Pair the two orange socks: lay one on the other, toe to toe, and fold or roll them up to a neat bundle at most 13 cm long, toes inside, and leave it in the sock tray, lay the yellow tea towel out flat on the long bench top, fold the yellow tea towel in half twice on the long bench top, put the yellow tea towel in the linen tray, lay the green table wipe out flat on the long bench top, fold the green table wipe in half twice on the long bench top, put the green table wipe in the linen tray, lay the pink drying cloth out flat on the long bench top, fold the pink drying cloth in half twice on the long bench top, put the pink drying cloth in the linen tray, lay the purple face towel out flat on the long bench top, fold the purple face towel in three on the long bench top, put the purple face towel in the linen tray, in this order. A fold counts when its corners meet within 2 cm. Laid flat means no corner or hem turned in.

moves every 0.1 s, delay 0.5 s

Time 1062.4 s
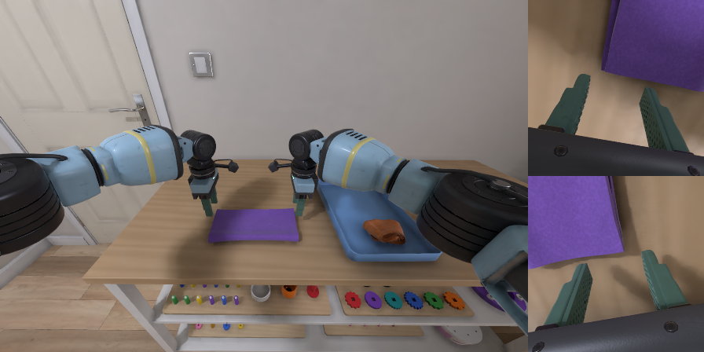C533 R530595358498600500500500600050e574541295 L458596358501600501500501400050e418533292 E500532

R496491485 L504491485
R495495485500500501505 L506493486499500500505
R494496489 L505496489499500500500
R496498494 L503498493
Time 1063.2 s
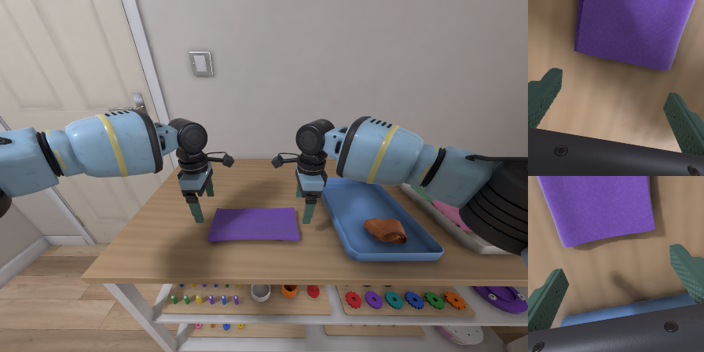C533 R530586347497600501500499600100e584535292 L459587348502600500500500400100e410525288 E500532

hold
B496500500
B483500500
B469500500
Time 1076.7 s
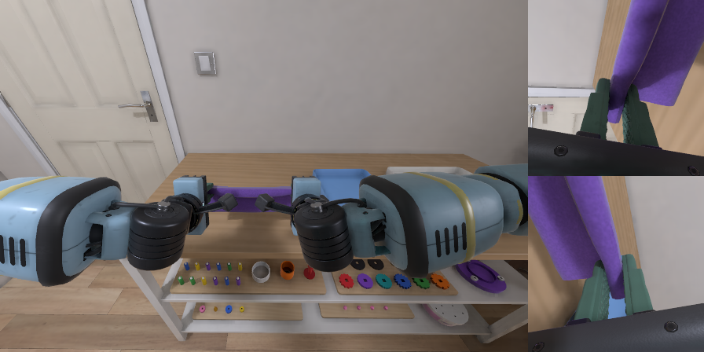C533 R522566344499534594500406534014e596527287 L466566346502534594501594466014e392526279 E500532

L500500500
hold
hold
hold
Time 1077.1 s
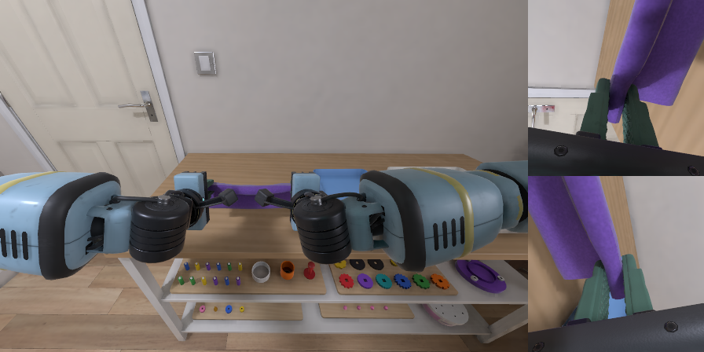C533 R522566345499534594500406534014e596526287 L466565347502534594501594466014e392526279 E500532

B501499500
B501497500
B502495500
B502493500
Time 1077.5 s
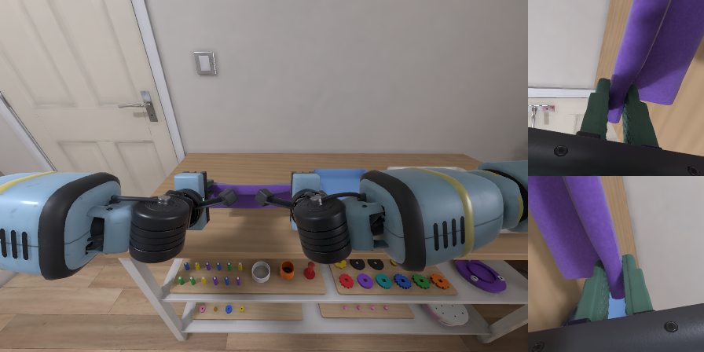C533 R522566345499534594500406534014e596526287 L466566347502534594501594466014e392526279 E500532

B503491500
B503489500
B504487500
B504485500
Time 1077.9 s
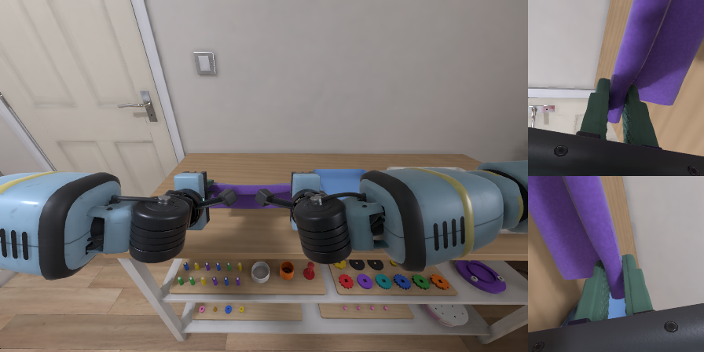C533 R522566345499534594500406534014e596526287 L466566347502534594501594466014e392526279 E500532

B505484500
B506482500
B506480500
B506478500
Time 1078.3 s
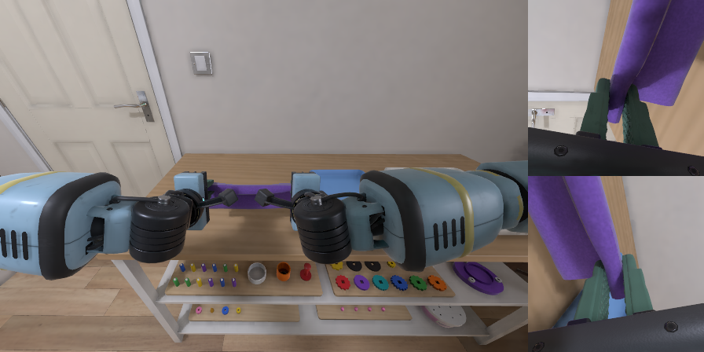C533 R522566345499534594500406534014e596526287 L466566347502534594501594466014e392526279 E500532

B507476500
B508475500
B508474500
B509472500
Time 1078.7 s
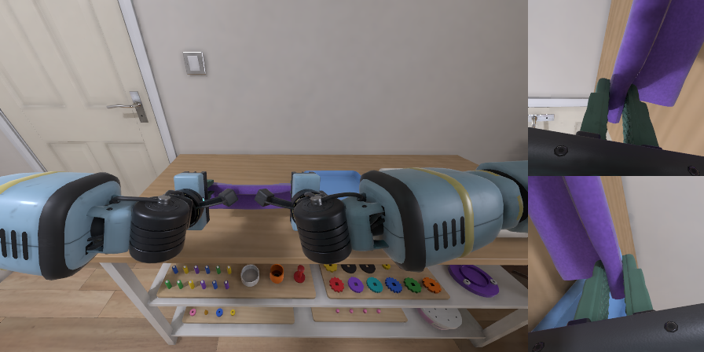C533 R522566345499534594500406534014e596526287 L466566346502534594501594466014e392526279 E500532

B509470500
B509469500
B510468499
B510467499
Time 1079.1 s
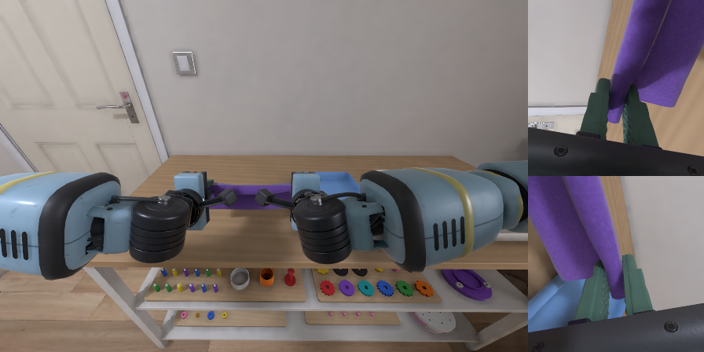C533 R522566345499534594500406534014e594526286 L466566346502534594501594466014e391526278 E500532

B511466500
B511465500
B511463500
B511462500
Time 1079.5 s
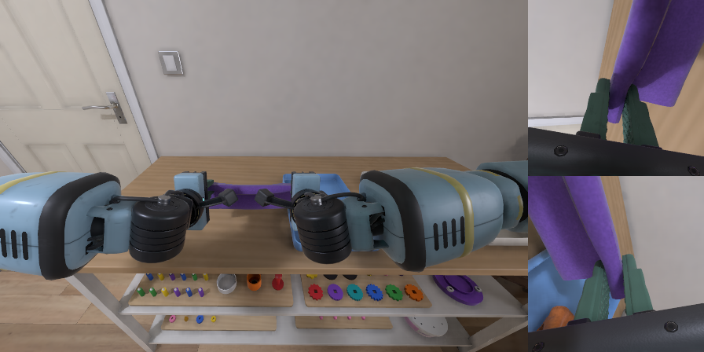C533 R522566345499534594500406534014e596526287 L466565347502534594501594466014e392526279 E500532

B512462500
B512462500
B512461500
B512460500
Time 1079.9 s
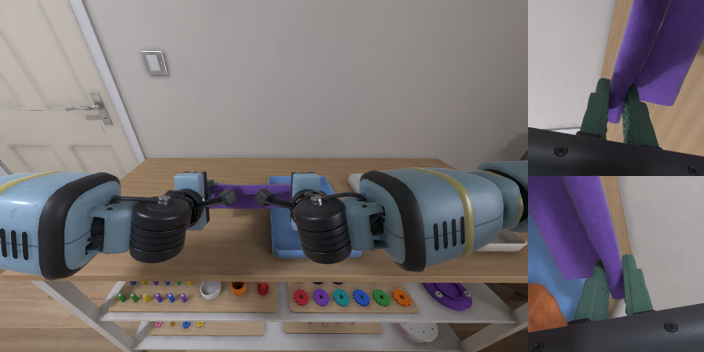C533 R522566345499534594500406534014e596526287 L466566347502534594501594466014e392526279 E500532

B512459500
B512459500
B512459500
B513459500
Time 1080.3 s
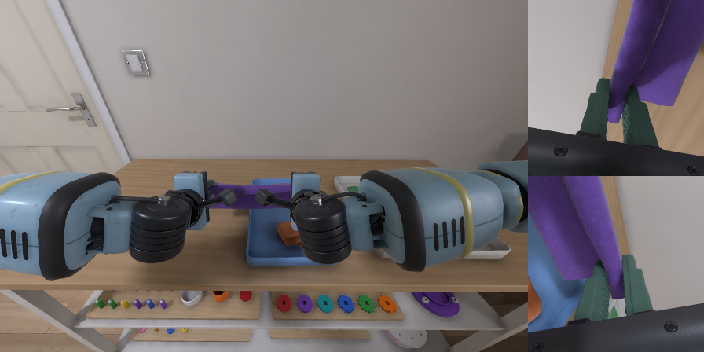C533 R522566345499534594500406534014e594526286 L466566347502534594501594466014e390526278 E500532

B513459500
B513460499
B512460499
B512460500
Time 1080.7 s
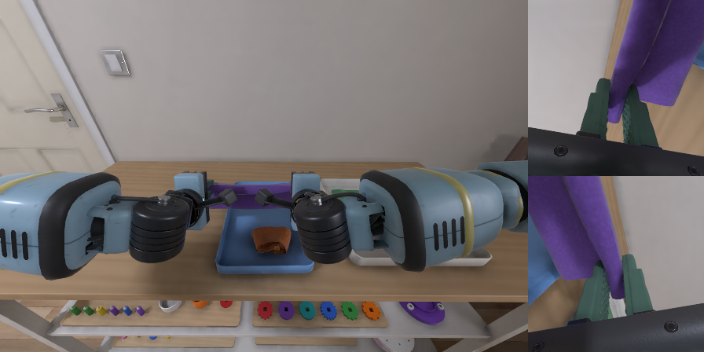C533 R522566345499534594500406534014e596526287 L466566347502534594501594466014e392526279 E500532

B512460500
B512460500
B512460500
B512461500
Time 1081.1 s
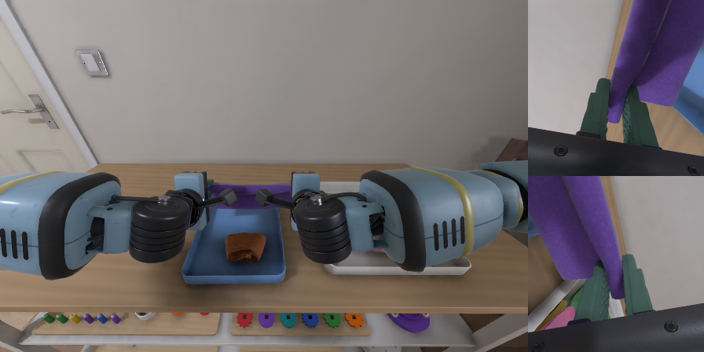C533 R522566345499534594500406534014e596526287 L466566346502534594501594466014e392526279 E500532

B512462500
B511464500
B511465500
B511465500
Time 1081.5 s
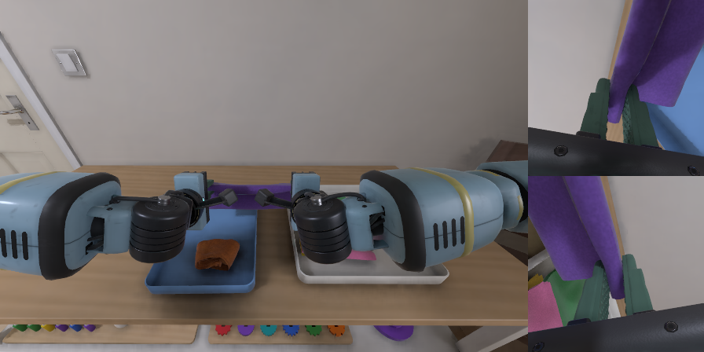C533 R522566345499534594500406534014e594526286 L466565347502534594501594466014e390526278 E500532

B510466500
B510467500
B509468500
B509470500
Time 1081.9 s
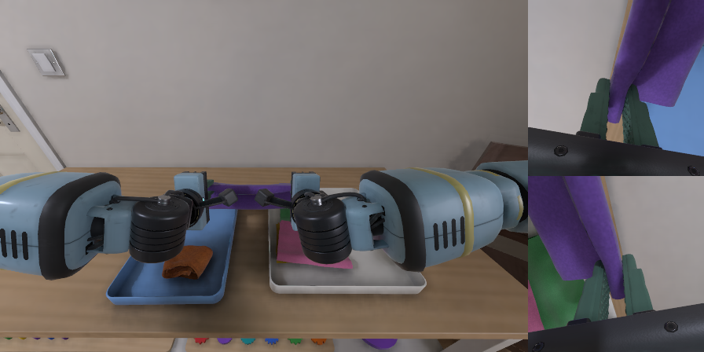C533 R522566345499534594500406534014e596526287 L466565347502534594501594466014e392526279 E500532

B509471500
B509473500
B508474500
B507476499
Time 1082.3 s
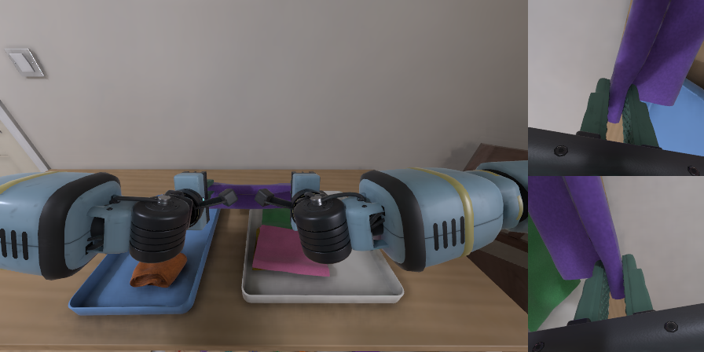C533 R522566345499534594500406534014e594526286 L466566346502534594501594466014e390526278 E500532

B507477499
B506479500
B506481500
B505483500
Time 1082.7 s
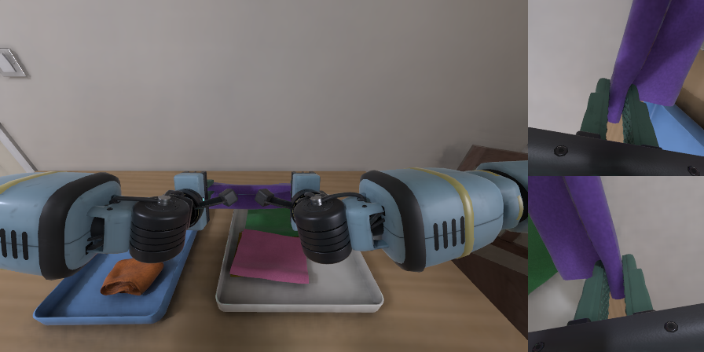C533 R522566345499534594500406534014e594526286 L466566346502534594501594466014e391526278 E500532

B505484500
B504486500
B504488500
B503490500
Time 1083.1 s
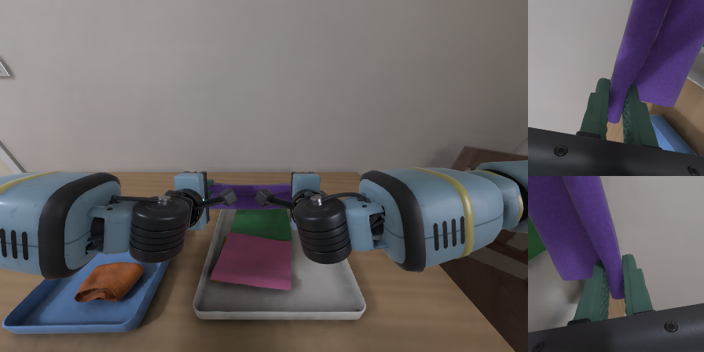C533 R522566345499534594500406534014e596526287 L466566347502534594501594466014e392526279 E500532

B502492500
B502494500
B501496500
hold
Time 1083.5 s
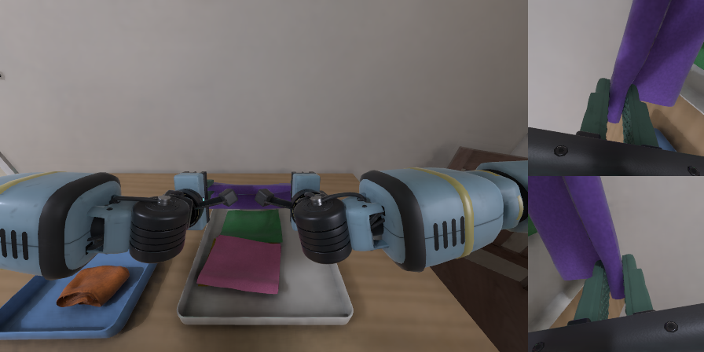C533 R522566345499534594500406534014e595526286 L466565347502534594501594466014e391526279 E500532

hold
hold
hold
hold
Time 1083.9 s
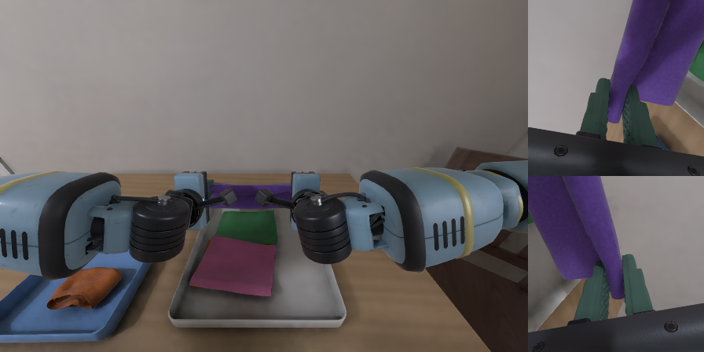C533 R522566345499534594500406534014e596526287 L466566346502534594501594466014e392526279 E500532

hold
hold
hold
hold
